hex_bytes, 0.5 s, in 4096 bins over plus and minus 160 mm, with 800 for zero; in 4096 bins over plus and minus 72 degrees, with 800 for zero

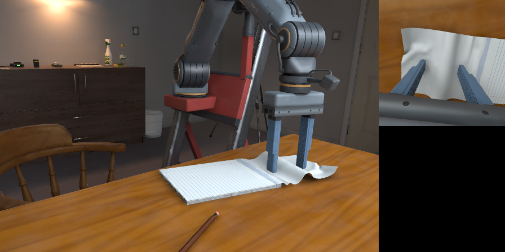R 231 251 673, 0 100 -1, -93 0 -37, 72. Camera 264, 1 24 97, 100 -3 0

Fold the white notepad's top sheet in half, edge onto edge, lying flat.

80D82D80080080080071E
